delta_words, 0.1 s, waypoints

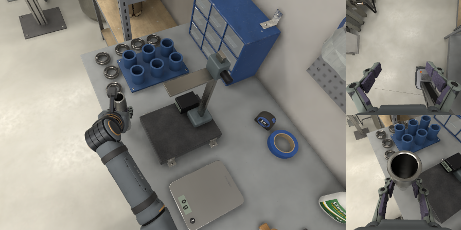R -126 681 367, 3 72 70, 100 0 -4, 39. L -743 372 -82, -31 90 30, 85 13 51, 106. Camera 839, 6 88 46, 100 -6 0

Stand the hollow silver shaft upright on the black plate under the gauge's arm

R right 18 up 23 near 5 tipaway 1 cw 3 close 9 L right 1 near 2 tipaway 0
